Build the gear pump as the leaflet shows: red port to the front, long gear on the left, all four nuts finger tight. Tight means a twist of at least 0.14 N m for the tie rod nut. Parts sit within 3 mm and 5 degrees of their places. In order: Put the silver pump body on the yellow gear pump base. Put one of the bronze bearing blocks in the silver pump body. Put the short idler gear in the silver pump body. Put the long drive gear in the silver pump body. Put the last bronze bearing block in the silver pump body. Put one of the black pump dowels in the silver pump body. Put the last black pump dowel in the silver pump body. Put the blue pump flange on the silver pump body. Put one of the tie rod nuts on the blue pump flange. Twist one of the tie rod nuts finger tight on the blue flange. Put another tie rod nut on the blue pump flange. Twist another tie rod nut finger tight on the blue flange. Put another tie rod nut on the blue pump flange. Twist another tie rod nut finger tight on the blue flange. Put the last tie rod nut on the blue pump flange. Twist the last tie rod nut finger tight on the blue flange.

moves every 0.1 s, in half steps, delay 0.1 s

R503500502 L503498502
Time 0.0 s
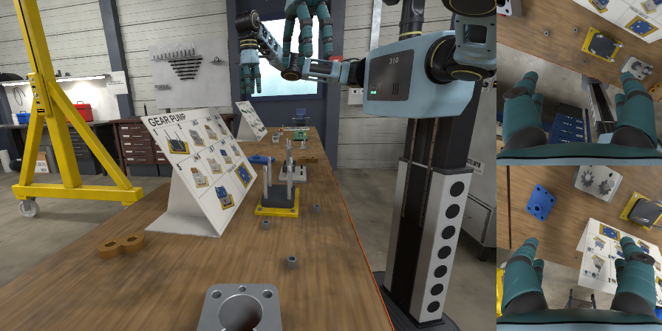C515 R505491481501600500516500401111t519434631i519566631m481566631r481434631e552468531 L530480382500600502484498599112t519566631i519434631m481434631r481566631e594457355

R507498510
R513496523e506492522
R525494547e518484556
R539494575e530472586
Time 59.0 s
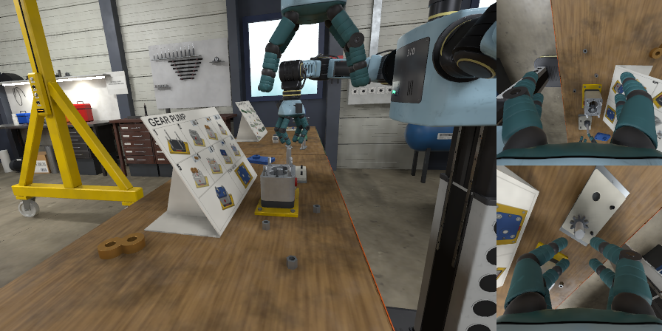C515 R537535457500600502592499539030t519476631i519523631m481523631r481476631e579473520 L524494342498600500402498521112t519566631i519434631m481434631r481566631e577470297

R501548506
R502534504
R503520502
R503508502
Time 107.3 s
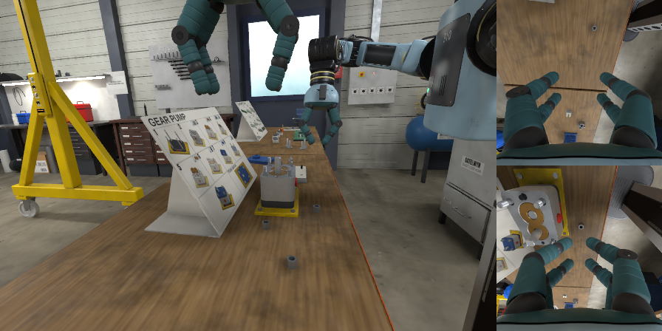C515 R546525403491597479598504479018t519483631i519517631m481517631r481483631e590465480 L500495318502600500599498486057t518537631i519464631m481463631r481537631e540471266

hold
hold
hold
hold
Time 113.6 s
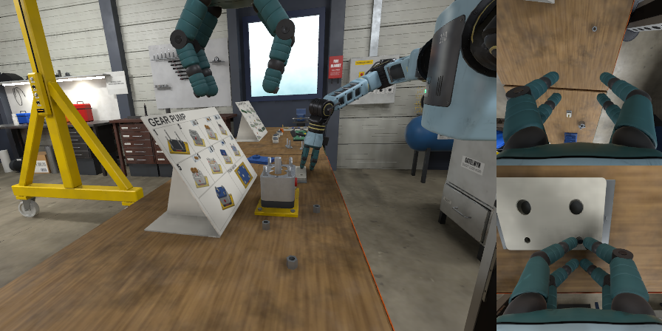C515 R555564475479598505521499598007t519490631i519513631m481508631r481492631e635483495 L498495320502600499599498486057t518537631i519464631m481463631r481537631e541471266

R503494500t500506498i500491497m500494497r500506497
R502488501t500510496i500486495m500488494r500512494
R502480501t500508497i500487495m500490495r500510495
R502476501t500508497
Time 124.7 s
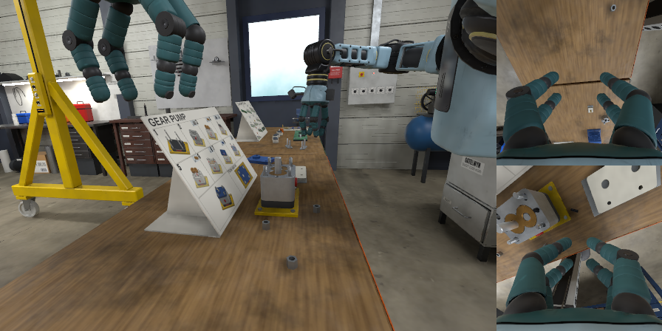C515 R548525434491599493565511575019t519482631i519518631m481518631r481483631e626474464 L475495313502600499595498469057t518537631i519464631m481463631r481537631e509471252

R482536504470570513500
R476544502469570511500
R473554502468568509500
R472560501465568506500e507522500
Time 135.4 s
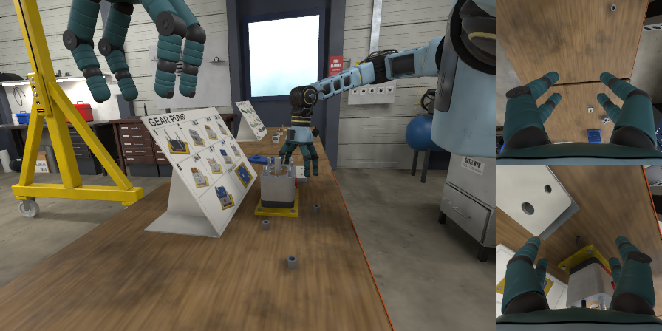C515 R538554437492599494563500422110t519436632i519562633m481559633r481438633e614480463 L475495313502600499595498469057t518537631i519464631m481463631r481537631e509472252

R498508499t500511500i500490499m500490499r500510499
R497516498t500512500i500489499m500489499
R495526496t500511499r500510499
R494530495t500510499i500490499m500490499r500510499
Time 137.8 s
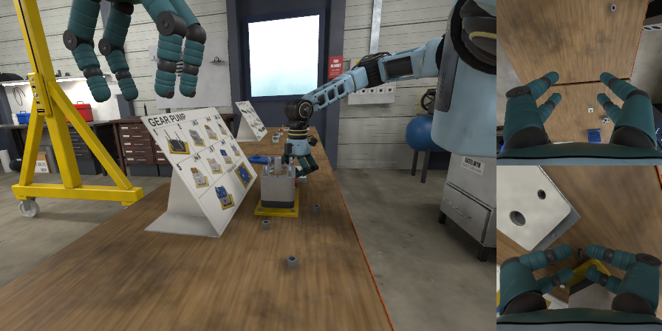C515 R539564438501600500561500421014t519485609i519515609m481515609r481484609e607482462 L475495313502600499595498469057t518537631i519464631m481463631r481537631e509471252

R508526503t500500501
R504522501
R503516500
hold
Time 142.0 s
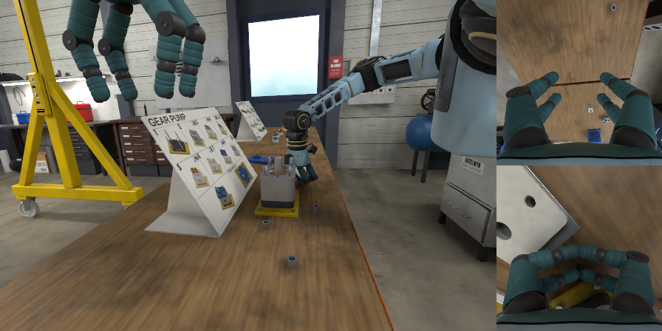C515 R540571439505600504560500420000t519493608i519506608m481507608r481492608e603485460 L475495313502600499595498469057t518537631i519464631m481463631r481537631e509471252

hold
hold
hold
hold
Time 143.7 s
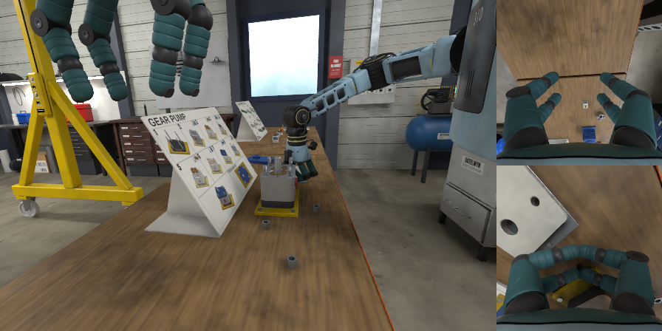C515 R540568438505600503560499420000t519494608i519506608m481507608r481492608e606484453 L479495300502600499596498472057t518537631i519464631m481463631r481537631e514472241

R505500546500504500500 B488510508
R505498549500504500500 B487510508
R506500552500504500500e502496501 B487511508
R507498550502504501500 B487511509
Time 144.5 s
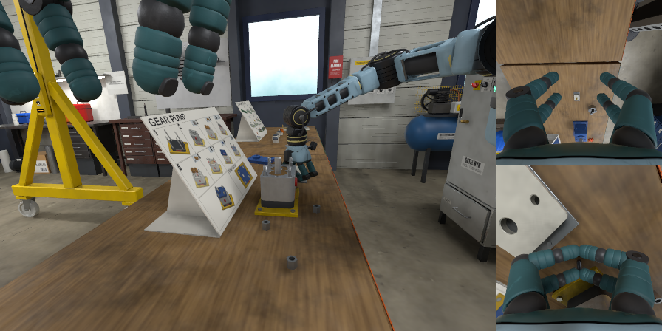C515 R540568438505600503560499420000t519494608i519506608m481507608r481493608e608483441 L485495280502600499597498477057t518537631i519464631m481463631r481537631e522471223

R505498549502504501500 B487511508
R504498548502504501500 B488510508
R505498546502504501500 B488510508
R506498545500504500500t500502499 B489509508
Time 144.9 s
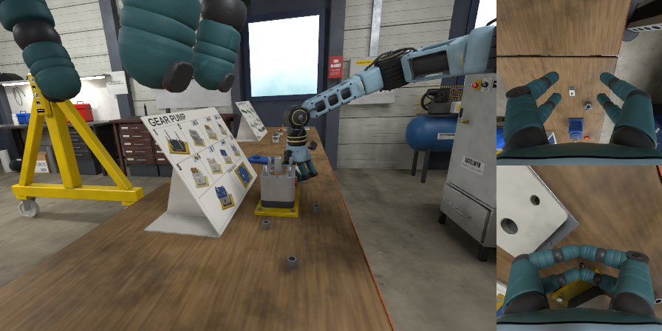C515 R540568438505600503561499420000t519494608i519506608m481506608r481493608e608484435 L488495271502600499598498479057t518537631i519464631m481463631r481537631e527471215

R506500542500504500500 B489509507
R505500539 B490508506
R505500536502502501500 B491508505
R504500531502504501500 B492507505
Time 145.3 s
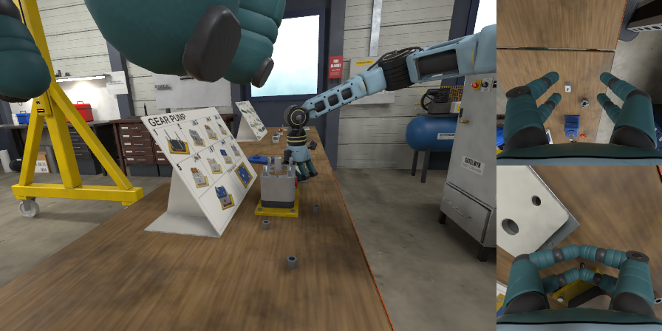C515 R540568439505600503561499420000t519494608i519506608m481506608r481493608e608485429 L491495263502600499598498481057t518537631i519464631m481463631r481537631e531471208

R504500528 B493506505
R505500524 B494505504
R504498521 B495504503
R503498515 B496503502
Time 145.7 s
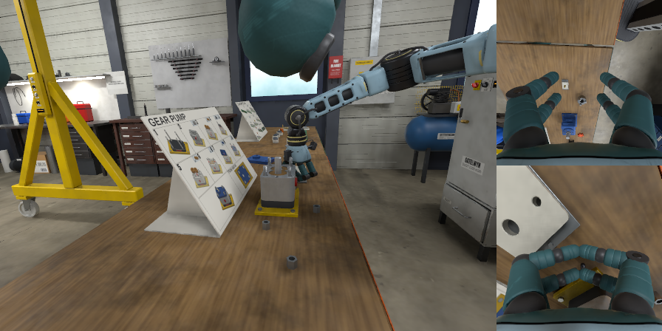C515 R540568439505600503560500420000t519494608i519506608m481506608r481493608e608485425 L493495258502600499598498482057t518537631i519464631m481463631r481537631e534471203

R502498511
B499501501
hold
hold
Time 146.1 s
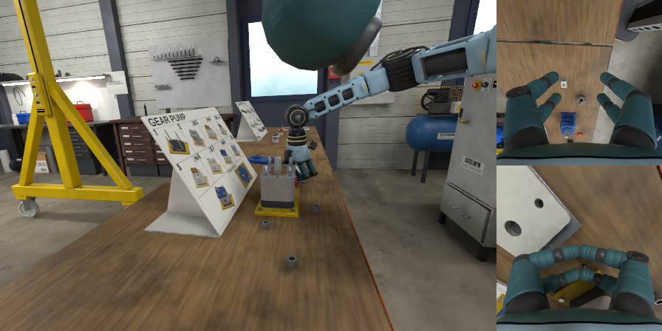C515 R540568439505600503561500420000t519494608i519506608m481506608r481493608e608485424 L493495257502600499598498483057t518537631i519464631m481463631r481537631e535471201

R503498500
R503498500500502500500
hold
hold
hold
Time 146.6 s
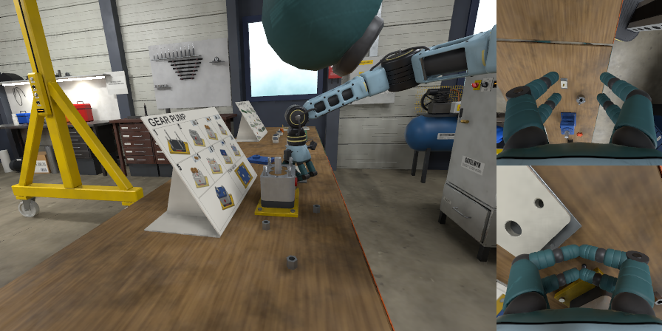C515 R540568439505600503560500420000t519494608i519506608m481506608r481493608e608485424 L494495257502600499598498483057t518537631i519464631m481463631r481537631e535471201

R499502492499498502500t500501499i500498499m500499499r500501499
R495504486499496502500t500497500i500502500m500503500r500498500
R495506481498496503500t500493501i500507501m500507501r500493501
R495506481499496502500t500492501i500508501m500508501r500492501
Ri500507501
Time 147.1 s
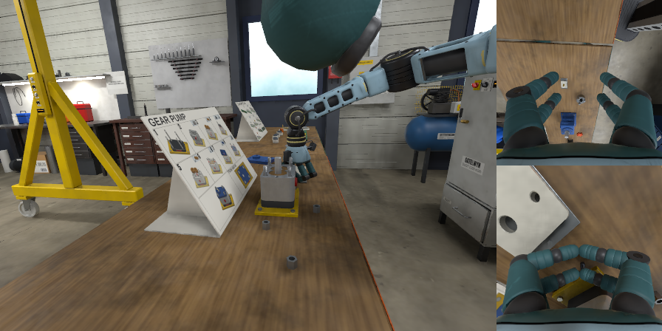C515 R539569438504600503561500421000t519491608i519508608m481509608r481491608e607486423 L493495257502600499598498483057t518537631i519464631m481463631r481537631e535471201

R500502493499498502500
hold
hold
hold
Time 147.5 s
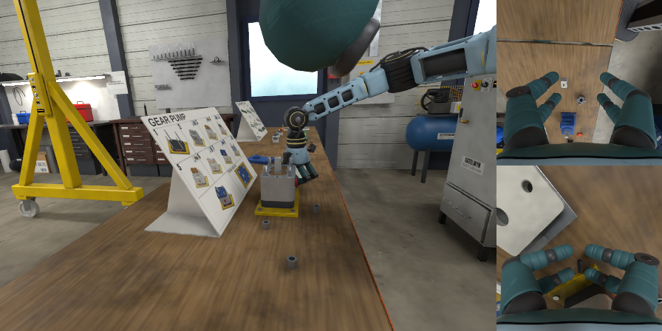C515 R538569436503600502562500422013t519485609i519515609m481515609r481485609e607486423 L493495257502600499598498482057t518537631i519464631m481463631r481537631e535471201

hold
R501498498
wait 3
R502504504
R502508507
R502514507
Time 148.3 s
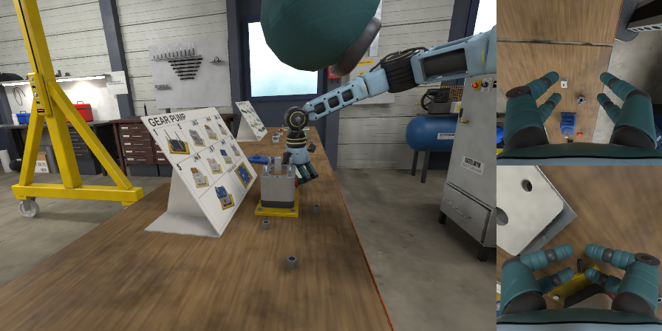C515 R538569436503600502562500422013t519485609i519515609m481515609r481485609e607486423 L493495257502600499598498482057t518537631i519464631m481463631r481537631e535471201

R502516504
R503516502
R504512501
R503510500
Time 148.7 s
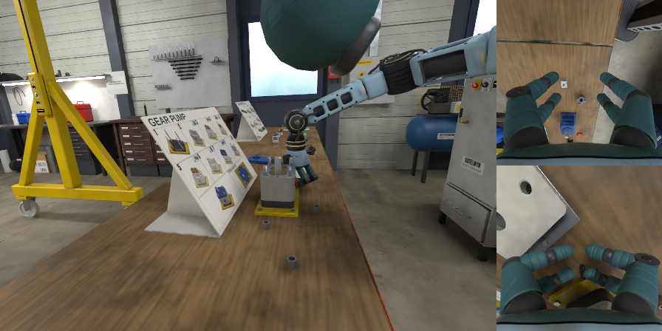C515 R538572437503600502562499422013t519485609i519515609m481514608r481485609e606487423 L493495257502600499598498482057t518537631i519464631m481463631r481537631e535471201

Rm500502502
Rm500503503
R501504498502500501500m500503504
Rm500504505
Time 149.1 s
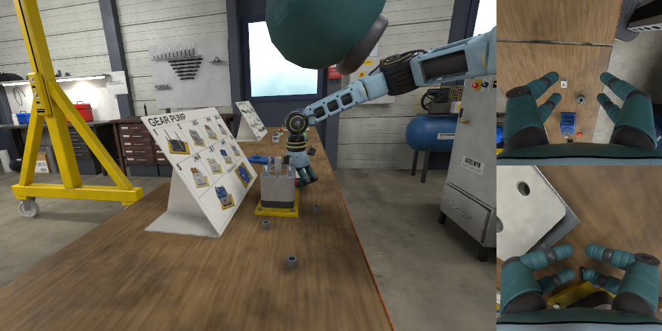C515 R538572437503600501562499422013t519485609i519515609m481513607r481485609e606488423 L494495257502600499598498482057t518537631i519464631m481463631r481537631e535471201

hold
Rm500505505
hold
Rm500505505
Rm500506505
R502502497t500501499i500498499m500501502r500501500
R502494497t500503498i500495497m500497499r500504498
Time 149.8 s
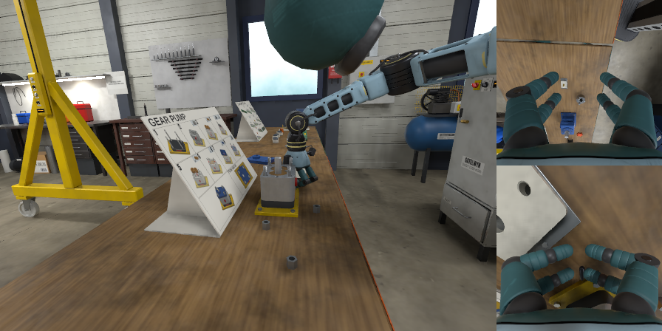C515 R538572437502600501562500422013t519485609i519515609m481513608r481485609e607488423 L494495257502600499598498482057t518537631i519464631m481463631r481537631e535471201

R504492495t500505497i500492495m500494497r500507496
R505492494t500505497i500492495m500493496r500508495
R506496495t500499502i500502502m500502502r500499502
R504500498
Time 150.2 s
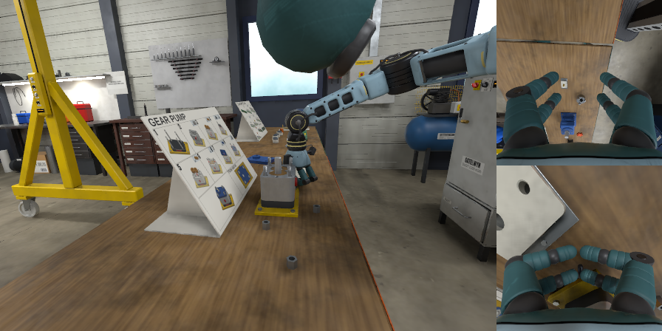C515 R539571437503600502562500422001t519490606i519508605m481508605r481491605e607487423 L493495257502600499598498483057t518537631i519464631m481463631r481537631e535471201

R503504500
R502508501
R501508498
hold
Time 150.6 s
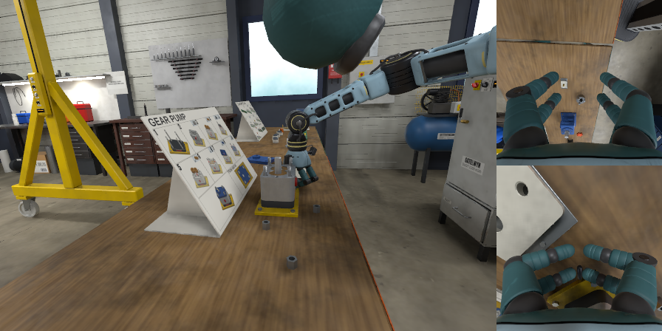C515 R539572437502600502562500422009t519487609i519513609m481511608r481487609e607487423 L494495257502600499598498483057t518537631i519464631m481463631r481537631e535471201

Rm500503502
Rm500503503
Rm500504504
hold
Rm500505505
hold
Rm500505505
Rm500506505
Rt500505500i500495500m500499504r500505500
Rm500497502
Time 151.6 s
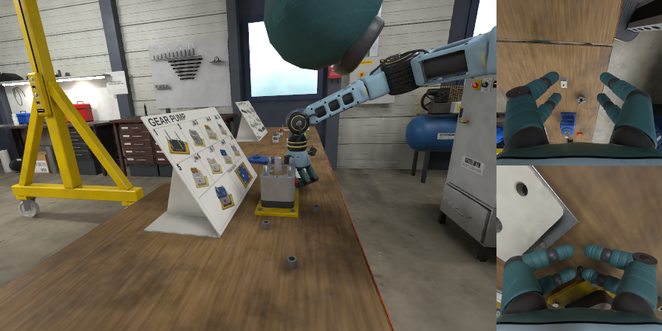C515 R539572437502600501562500422009t519487610i519513609m481512608r481487609e607487423 L494495257502600499598498482057t518537631i519464631m481463631r481537631e535471201

Rt500506500i500495500m500496502r500505500
Rt500506500i500495500m500496501r500505500
Rt500501499i500499500m500501501r500501499
Rt500501498i500498498m500499499r500503497
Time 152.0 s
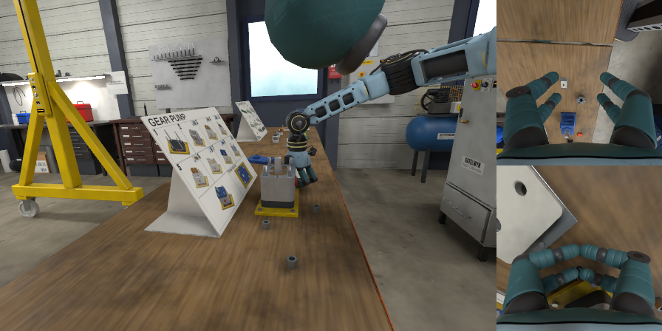C515 R539572437502600502562500422000t519494610i519508609m481508608r481491610e607487423 L494495256502600499598498483057t518537631i519464631m481463631r481537631e535471201

Rt500501497i500497497m500498498r500504496
hold
Rt500501499
hold
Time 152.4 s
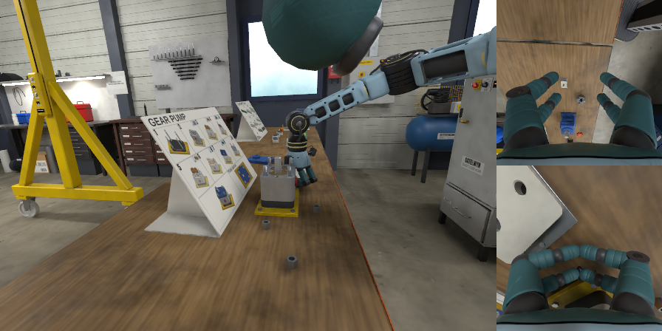C515 R539572437502600502562500422000t519494608i519507608m481508607r481492608e607487423 L494495257502600499598498482057t518537631i519464631m481463631r481537631e535471201

hold
R504502501r500503499
R507504500
R510504503
R514504505
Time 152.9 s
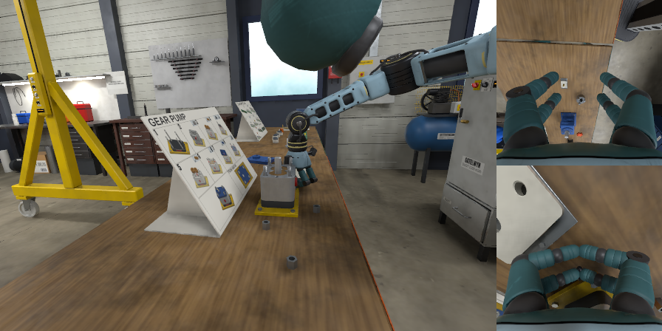C515 R539572437502600502562500422000t519494608i519507608m481508607r481493608e607487423 L493495256502600499598498483057t518537631i519464631m481463631r481537631e535471201

R517504508
R516504509
hold
hold
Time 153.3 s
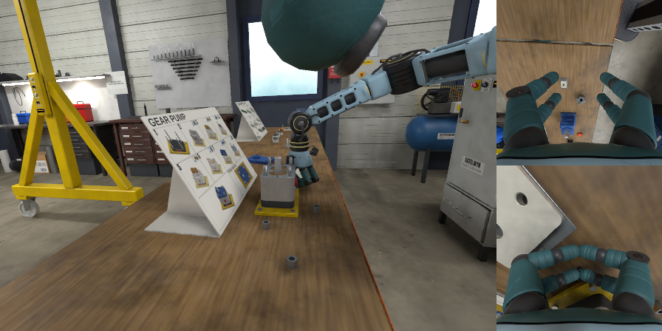C515 R541572438502600502562500422000t519494608i519507608m481508607r481493607e609487424 L493495256502600499598498483057t518537631i519464631m481463631r481537631e535471201

hold
hold
hold
hold
R504504501
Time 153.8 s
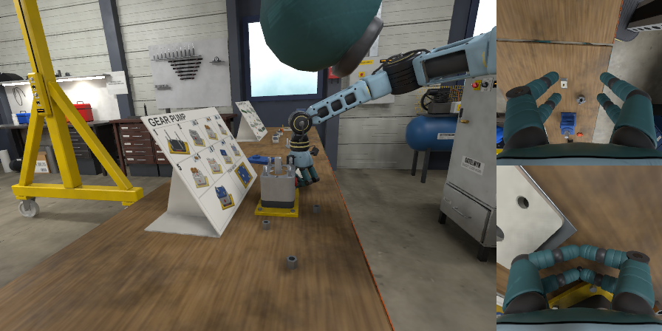C515 R541572438502600502562500422000t519494608i519507608m481508607r481493607e609487424 L493495256502600499598498482057t518537631i519464631m481463631r481537631e535471201

hold
R504506501
R504508501
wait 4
R504502501
R504498501
R504494501
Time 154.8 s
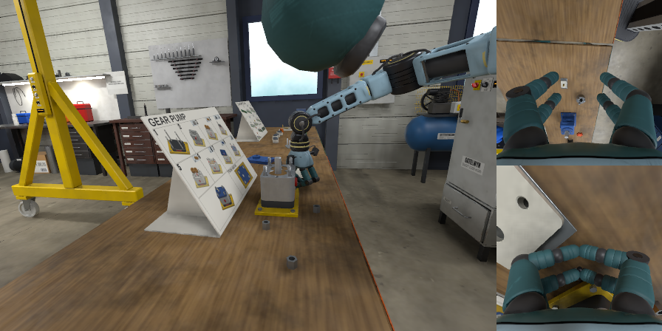C515 R541572438502600502562500422000t519494608i519507608m481508607r481493607e609487424 L493495256502600499598498483057t518537631i519464631m481463631r481537631e535471201

R504492501
R504492501
Rm500497499
Rt500502499i500497498m500496498r500504498
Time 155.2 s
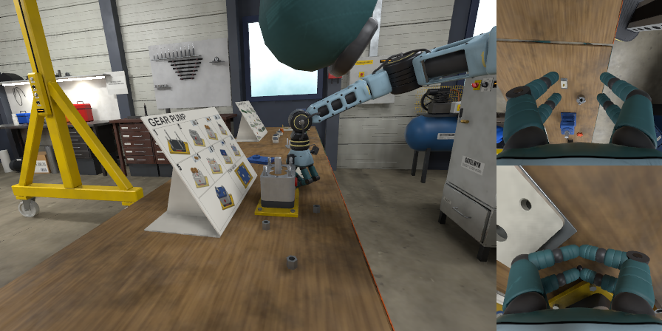C515 R541571438503600502562500422000t519494608i519507608m481508608r481493608e610487424 L493495257502600499598498482057t518537631i519464631m481463631r481537631e535471201

Rt500503498i500496497m500495497r500505497
Rm500495497
Rt500503498i500495497m500494496r500506496
Rt500503498i500495496r500507495
Rt500504498i500494496m500493495
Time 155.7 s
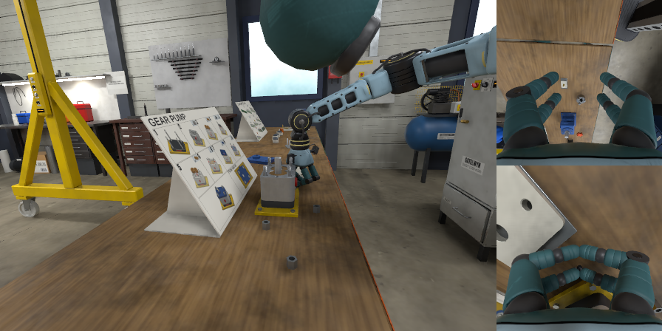C515 R541571438503600502562500422000t519494608i519506607m481508608r481493609e610487424 L493495257502600499598498483057t518537631i519464631m481463631r481537631e535471201

R501502498t500504497m500492495r500508494
R501506498t500504497i500493495m500492494
R501508498t500504497m500491494r500509493
R501508498t500503498i500494496m500493495r500507495
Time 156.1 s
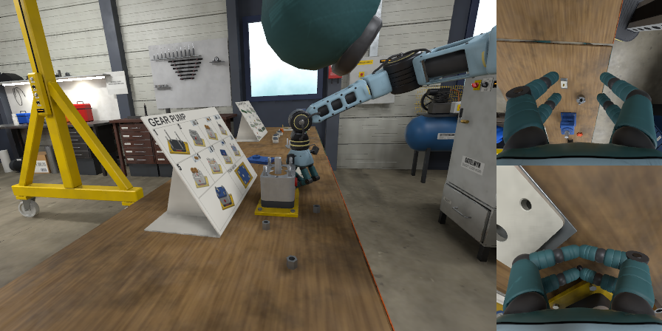C515 R541572438503600502562500422000t519495608i519506607m481508608r481493609e610487424 L493495257502600499598498482057t518537631i519464631m481463631r481537631e535471201

R503510500500504500500i500495497m500494496
R504510501500510500500t500502498i500496497r500506496
R512508501498520499500t500502499i500496498m500495497
R516506502500530497500i500497498r500505497
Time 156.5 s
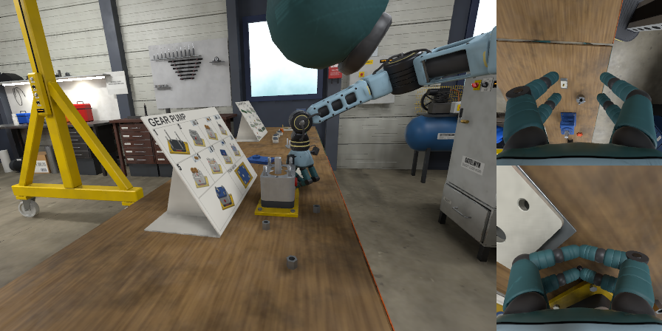C515 R541572438502600502560500420000t519494608i519506608m481508608r481493608e609487424 L494495256502600499598498482057t518537631i519464631m481463631r481537631e535471201

R523506503500540497500t500502499
R529506502501550498500m500495498
R533506500501556498500m500496498r500504498
R536506499500562500500
